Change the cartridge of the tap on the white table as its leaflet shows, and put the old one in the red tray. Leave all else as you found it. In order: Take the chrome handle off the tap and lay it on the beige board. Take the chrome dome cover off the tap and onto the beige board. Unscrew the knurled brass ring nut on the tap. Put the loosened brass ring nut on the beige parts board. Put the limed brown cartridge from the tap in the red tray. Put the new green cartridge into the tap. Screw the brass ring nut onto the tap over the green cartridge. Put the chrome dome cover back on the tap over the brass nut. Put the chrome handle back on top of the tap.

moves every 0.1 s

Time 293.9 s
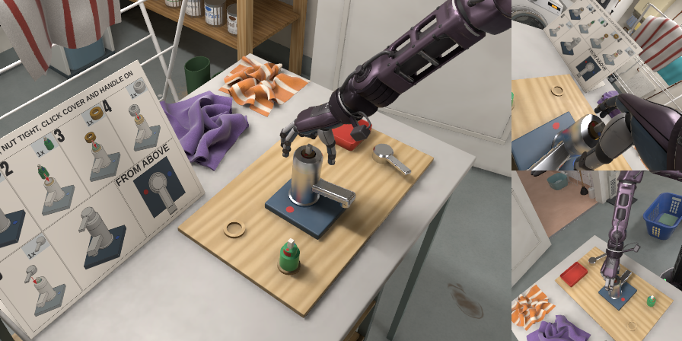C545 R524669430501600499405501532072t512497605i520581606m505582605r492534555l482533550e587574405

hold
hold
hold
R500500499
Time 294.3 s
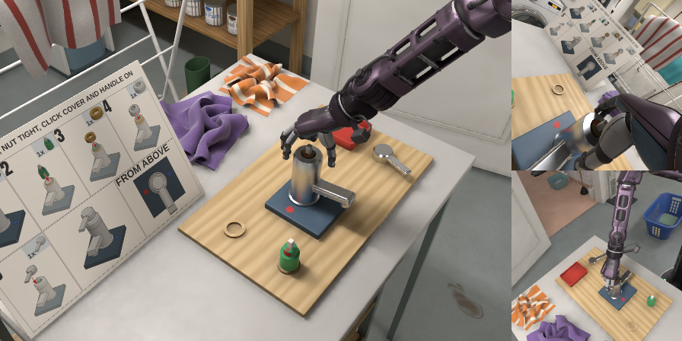C545 R524670430500600499405500532072t512497605i520581606m505582605r492534555l482533550e587575405

Rt500512500i500489500m500488500
hold
Rt500511500i500490500m500488500
Rt500510500i500490500m500489500
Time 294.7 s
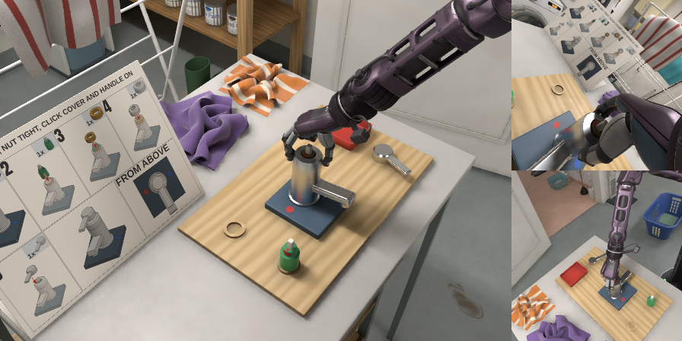C545 R524670430500600499405500532052t513507605i520572606m505572605r492534555l482533550e587576406

Rt500504500i499499500m500497500
Rt501516498i499494499m500493498r500500498l500500498
Rt502527496i499489499m500489497
Rt502528495i499487499m500486497r500500497l501500498
R500496499t502529494i499484498m500483496l501500498
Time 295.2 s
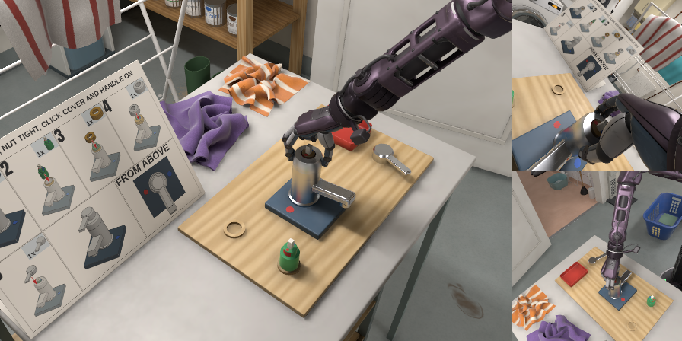C545 R524670430500600499405500532049t513509605i520571605m505571605r492534554l482533549e587576406

R500490499r500500498
R500481499r500500498l500500498
R501474498r499500498l500500498
R501471498
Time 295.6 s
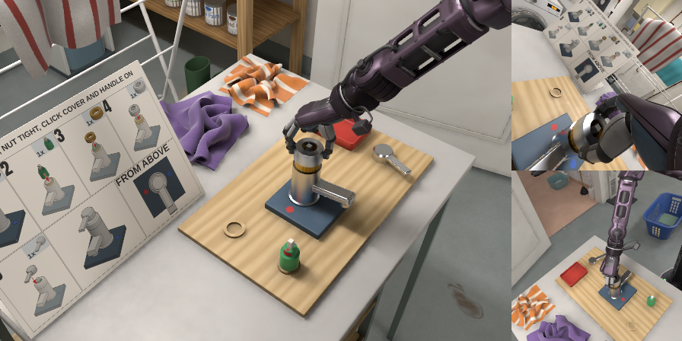C545 R524664430500600500405500532048t513509605i521570605m505570605r492534551l483533546e587570403

R500470498t501530493r500500498l500500498
R500468499
R502465500
R504467501r500501498l500501499
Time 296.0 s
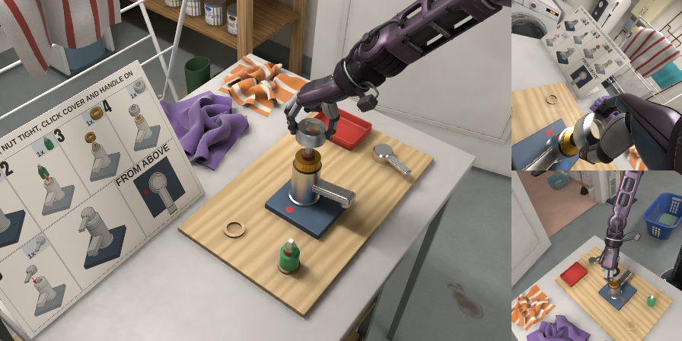C545 R524652430500600500405500532048t512509605i521570605m505570605r492534549l482533544e587561396

R508474501
R512485503
R516496504
R519508506
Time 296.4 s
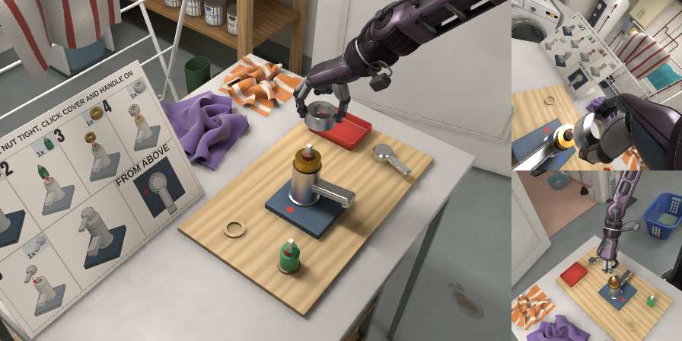C545 R528645431500600500405500532048t512509605i521570605m505570605r492535548l482534544e589556393

R523519507t503530493r499501499l500501499
R526530508
R528539508
R529546509500501500500
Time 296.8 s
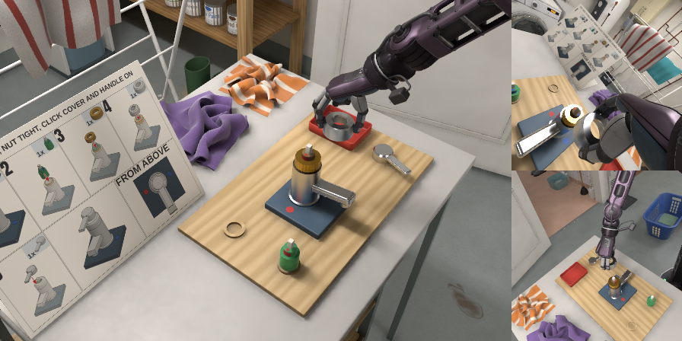C545 R538656434500600499405500532048t513509605i521570605m505570605r491535547l482535543e598564400

R529549510
R528550509
R527550508
R524549506
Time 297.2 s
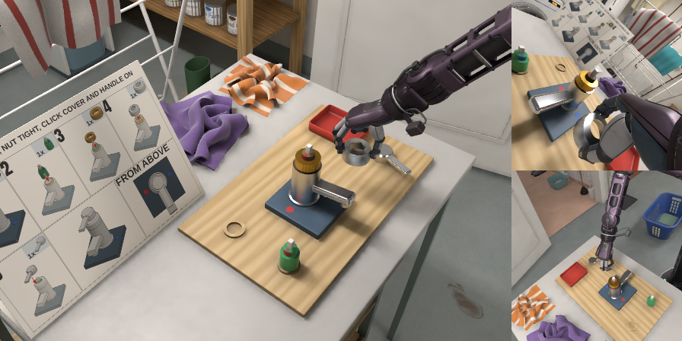C545 R550676438500600499406500533048t513509605i521570605m505570605r491536547l482535543e609581408

R520547506
R515541504
R511533503
R507524501
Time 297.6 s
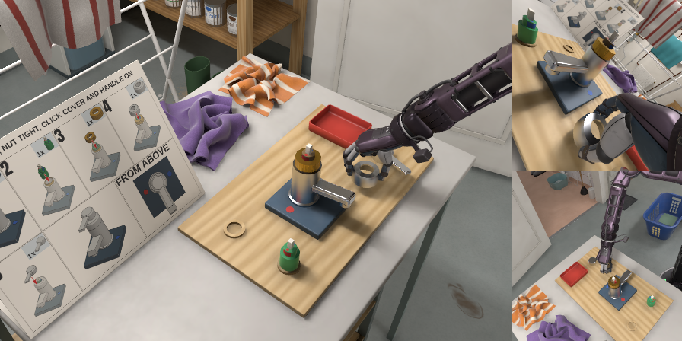C545 R556692441500600499406500533048t513509605i521570605m505570605r491536547l482535543e615596412

R503516500
R501509499
R500504499
hold
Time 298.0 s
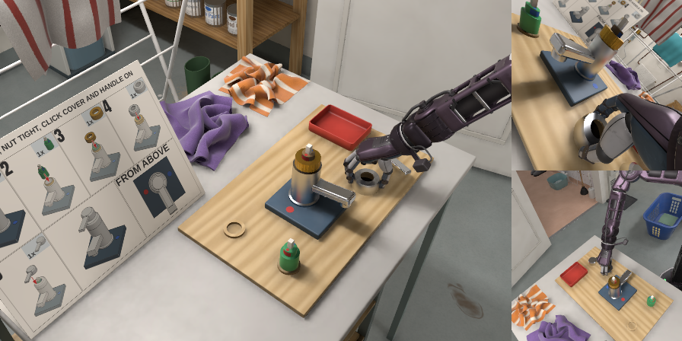C545 R557697441500600499406500533048t513509605i521570605m505570605r491536547l482535543e616600412

hold
Rt501515498i499492499m500491498
R500499499t500500501i500499500m500499500
Rt500498500i500502500m500502500
R500497499t500496500i500504500m500504500
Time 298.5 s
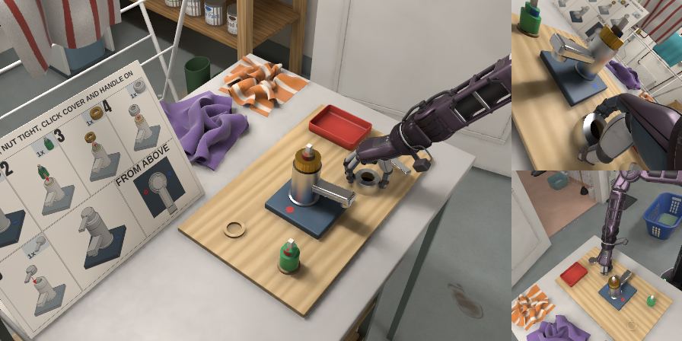C545 R557697441500600499406500533052t513506605i521571605m505571605r491536547l482535543e616600412

R500493499t500491499i500509500m500509500r500500501l500500501
R499487499t500492499i499508500m500508500r500499505l501498502
R498479498500502500500t500496500i499503500m500503500r500500504l500498504
R496471498500505500500r500499503l500499503
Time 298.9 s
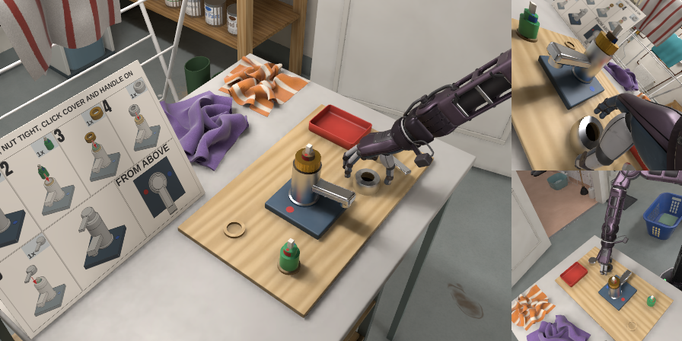C545 R557692441500600499406500534067t513499604i520579605m505580605r491535550l482533545e616596412

R493462497500508500500t500502500r500498503l500500502
R488456495500509500500r500498503l500501503
R481455492500510500500t500501500
R475459489500510500500r500500502l501500501
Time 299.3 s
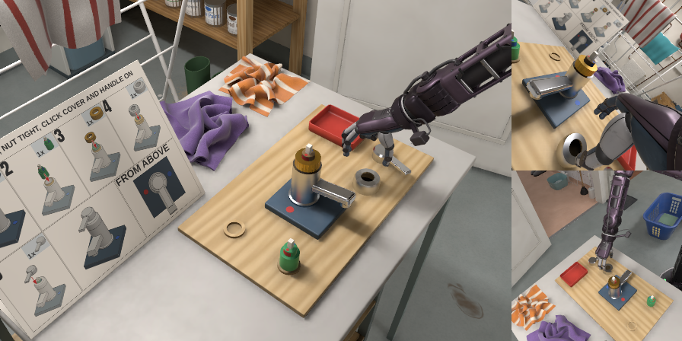C545 R553676439500600500411500545064t513501604i520578605m505578605r491533554l481534548e612581408

R468464488500510500500l501500501
R463471487500509500500
R458479485500509500500r500501501e457478488
R457487484500509500500l500499501
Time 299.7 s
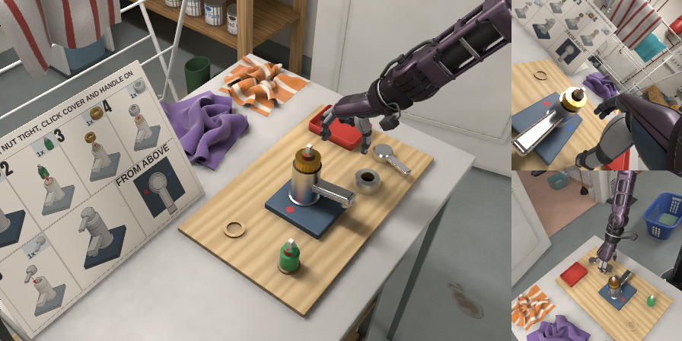C545 R539664435500600500417500556064t513501605i520578605m505578605r491533555l482534549e598569403

R461496485500508500500
R467503487500507501500
R478509491500505501500
R487512494500504501500
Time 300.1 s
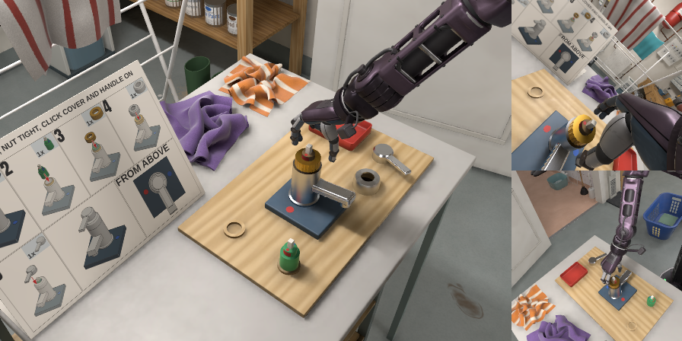C545 R526665430500600499423501564064t513501605i520578605m505578605r491534556l482533550e585569402

R494513497
R498512498
R500508499
hold
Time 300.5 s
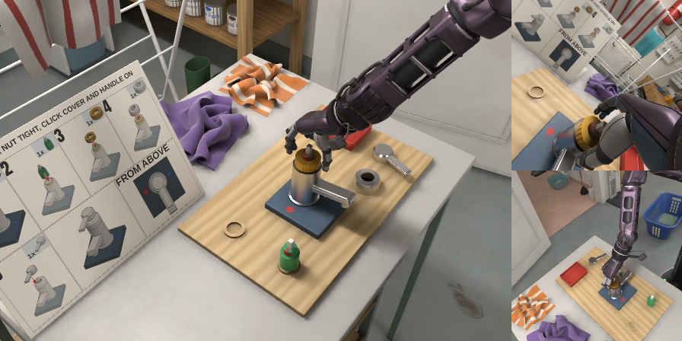C545 R524670430500600499425500566064t513501605i520578605m505578605r491534556l482533550e584574404

hold
hold
Rt500512500i500488500m500488500
hold
Rt500511500i500488500m500488500
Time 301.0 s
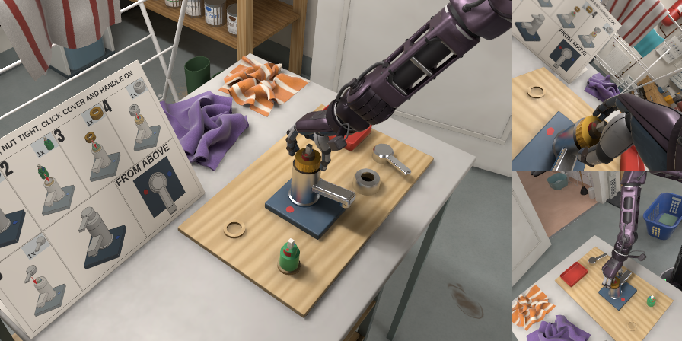C545 R524670430500600499424500565048t513509605i520569605m505570605r491534556l482533550e585574404

Rt500510500i500489500m500489500
Rt500504500i500498500m500498500
Rt501514498i499494499m500494498r500500498l501500498
Rt502525494i498490498m499489496
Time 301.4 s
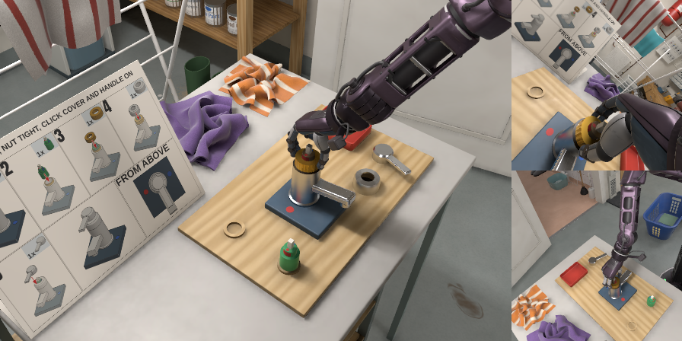C545 R524670430500600500424500565043t513511605i520567606m505567606r491534555l482533550e585574404

Rt502526494i499487498m499487496r500500497
R501500499500495500500t501527493i499484497m500484496l501500498
R501500499500485500500r500500498
R500500499500470500500t501527493r500500498l500500498
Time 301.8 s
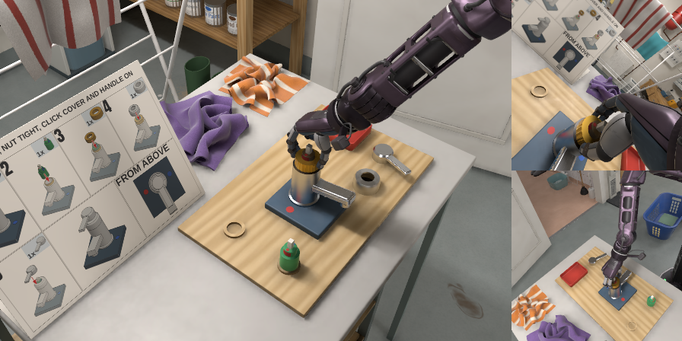C545 R524670430500600499419500559041t513513605i520566605m505567605r492534552l483533547e586574405

R500499498500456500500r500500498l500500498
R500499498500448500500
R500500498500444500500r500500498l500501498
R501500498500450500500e495522508
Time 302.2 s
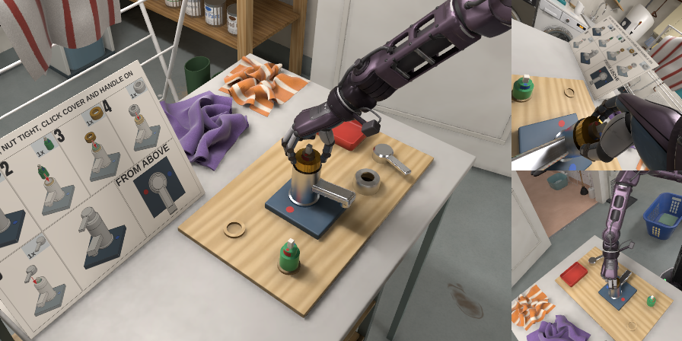C545 R523670429500600500400500497041t513512605i521565605m506566606r492533550l482533545e586578407

R501500499500460500500
R501499499500474500500r500501498l500501499
hold
hold
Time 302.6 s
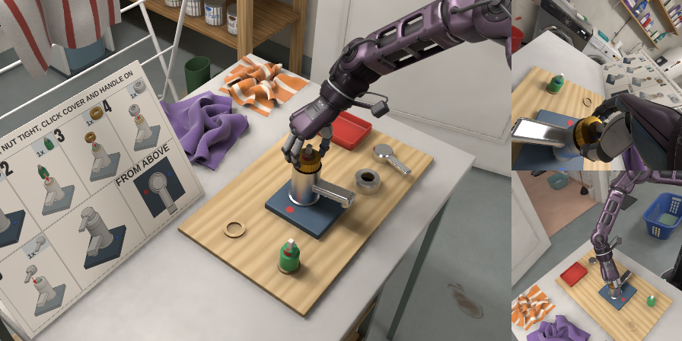C545 R523670429500600500409500458041t513512605i521565605m506566606r492534548l482534544e584584408

R501500498500500500500
hold
Rt502522495i498489498m499489497r500501499
R500499498t501507499i499496499m500496499r500501500
R496499499t500499500i500501500m500501500r500499500
R482499502t500497500i501503500m501503500r500499500
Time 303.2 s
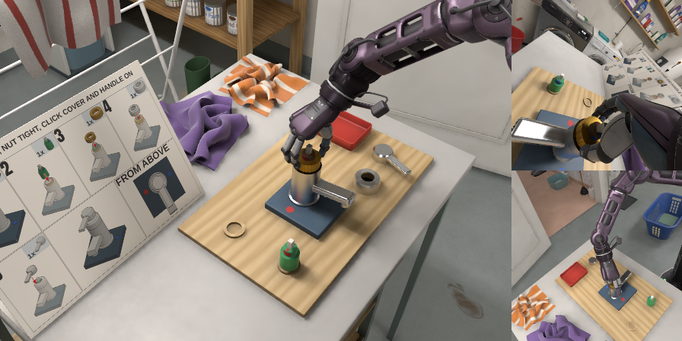C545 R523670429501600500409501458043t512510605i520566605m505566605r492535548l482535543e584584408

R467499504t500496500i501506500m500506500
R460499498t499492499i500512500m500511500r500500503l500500501
R464499487t500498500r500499503l500499505
R478499475t505500501i499506500r500500506
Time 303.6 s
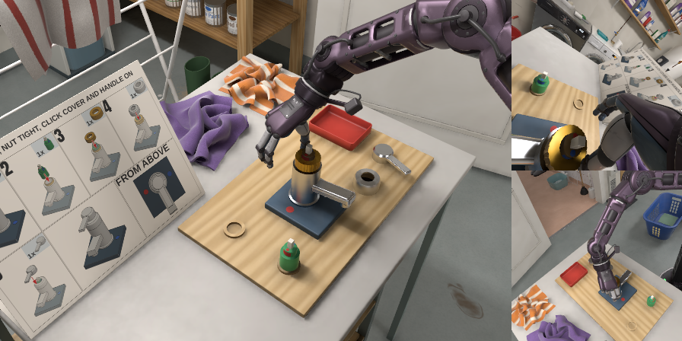C545 R511670430501600500409501458066t507497603i521576605m506576606r492534550l482534545e573587406

R494498468t507502501l500499502
R512498471t510503501l500500501
R525499478t513500501r500500502l500500501
R531500495t511496500
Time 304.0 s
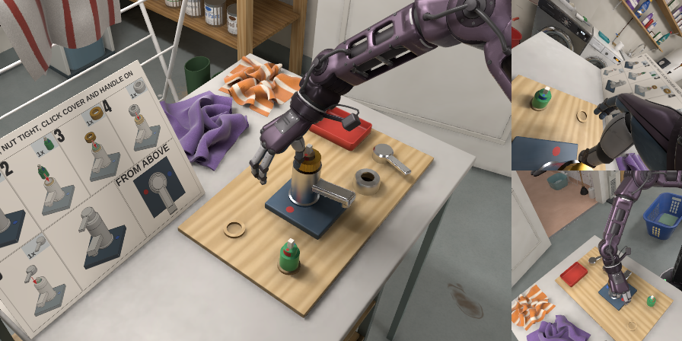C545 R512669419501600500409501458059t513506605i520578605m506578605r492534554l482533548e576582405

R529500510t506494500l501499502
R517500523t501494499
R504499527t498495499
R487499524
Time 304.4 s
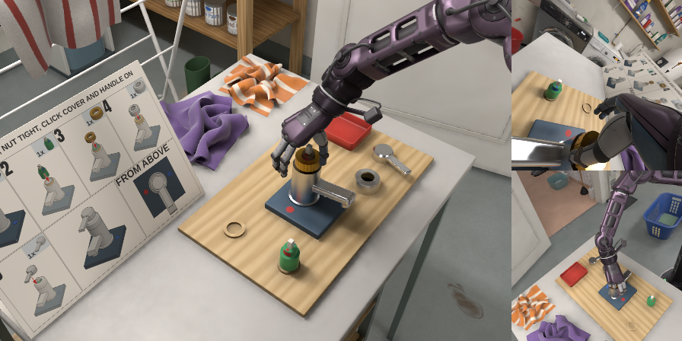C545 R520670426500600500409500458067t523498604i520578605m506578605r492534555l482532550e582583407

R475499515t492501500
R469499500t491505501
R469498484t492510502
R480498471t499512501
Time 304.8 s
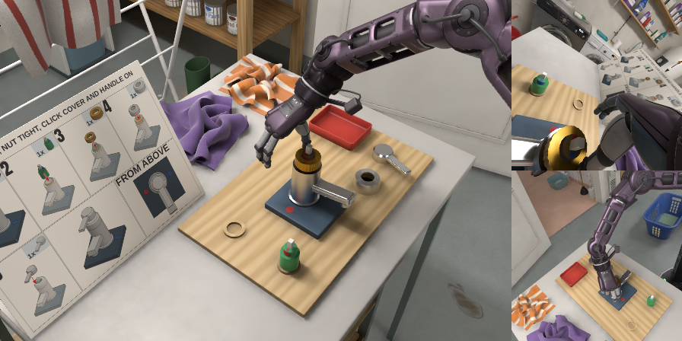C545 R511670429501600500409501458071t506494603i520578605m506578605r492534555l482532550e573587406

R497498466t505511502
R516498473t508507501
R528499485t508503501
R530500502t505499500
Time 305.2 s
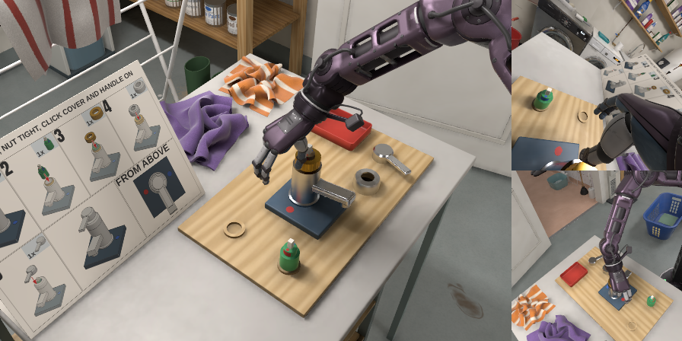C545 R511669419500600500409501458057t510508605i520578605m506578605r492534555l482532550e577582406

R525501515t503493500
R513501526t499489500
R498501530t494489499
R482500524t492491499
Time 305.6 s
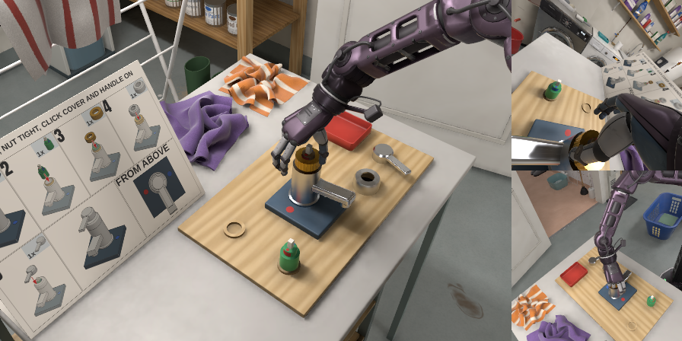C545 R520669426501600500409500458067t523498604i520578605m506578605r492534555l482532550e581584408

R471500513
R468499494t490505500
R473499479t493508501
R488498468t499509501
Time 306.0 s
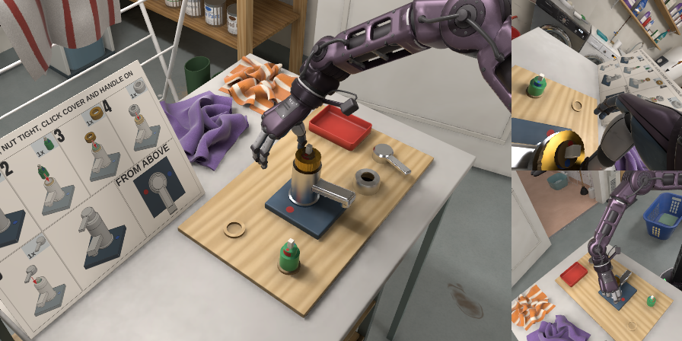C545 R509669428501600500409501458069t505496603i520578605m506578605r492534555l482532550e573587406

R505498468t505507501
R521498477t509504501
R530499489t510499501
R530499506t508494501
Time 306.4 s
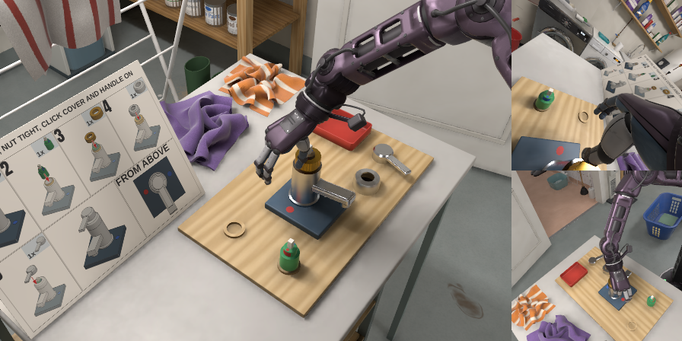C545 R512669419500600500409500458055t509510604i520578605m506578605r492534555l482532550e579581406

R523501520t505490500
R508501529t500489500
R493500529t495490499
R477500519t493494500
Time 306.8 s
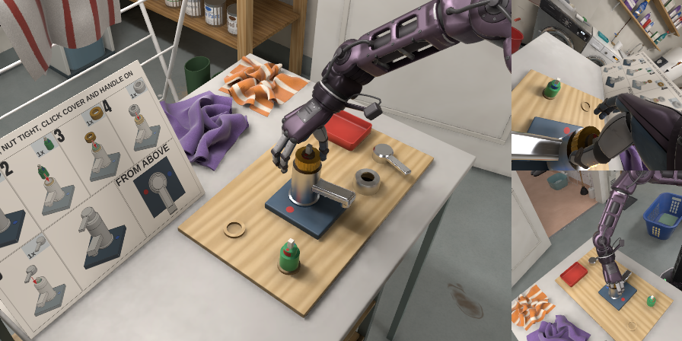C545 R519669428500600500409500458069t521496604i520578605m506578605r492534555l482532550e581584408

R469500506t492500500
R470499488t492506501
R477499474t497510501
R495499468t504509501
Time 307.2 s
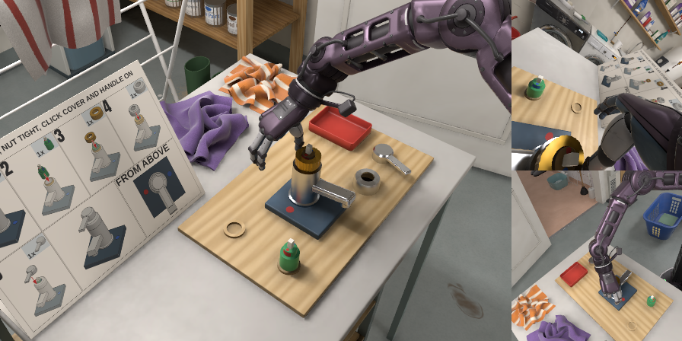C545 R509669427501600500409501458068t504497603i520578605m506578605r492534555l482532550e573586406

R512498471t508506501
R525498483t508501501
R531499498t506498500
R532501520t503495500
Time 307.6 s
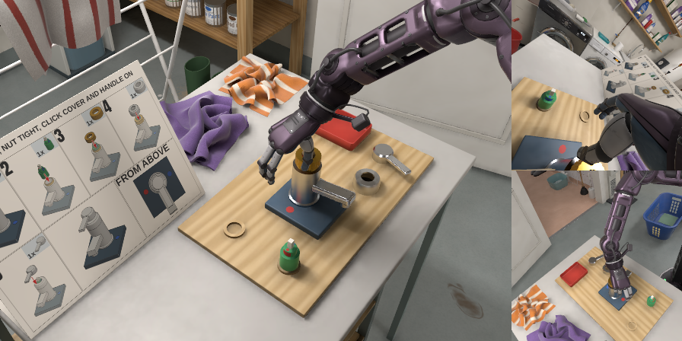C545 R515668419500600500409500458058t516507605i520578605m506578605r492534555l482532550e580581406

R529501535t498493500
R519500531t494494500
Rt494497500
Rt497500500
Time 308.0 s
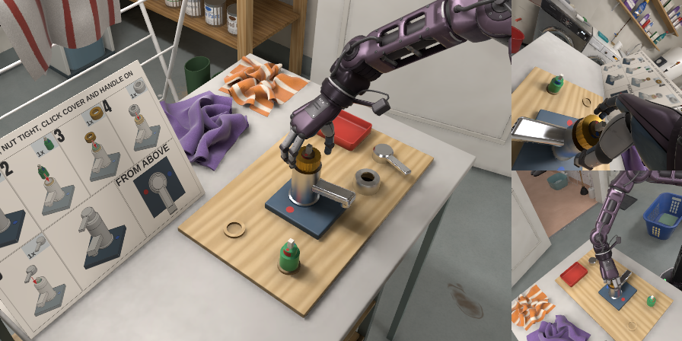C545 R524669430500600500409500458065t514500605i520578605m506578605r492534555l482532550e585584409

hold
hold
Rt500511500i500488500m500488500
hold
